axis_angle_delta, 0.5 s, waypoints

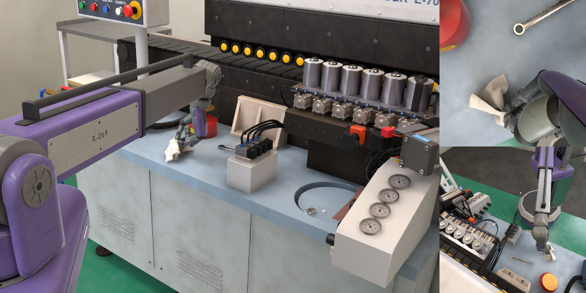R 330 742 92, -76 20 -62, 60 -16 -78, 0, tips 16 45 119, 23 57 122, 6 54 121, -8 29 64, -17 31 56. Camera 297 -590 669, 11 90 -41, 99 -11 2

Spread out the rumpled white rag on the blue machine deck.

position: 1.6 -0.9 -0.2; rotation: 0.33 0.93 -0.14 1.9; thumb: 0.1 1.1 -0.5; index: -0.1 -0.8 -0.2; middle: 0.0 -0.5 -0.3; ring: 0.0 0.0 -0.1; little: 0.1 0.0 0.1
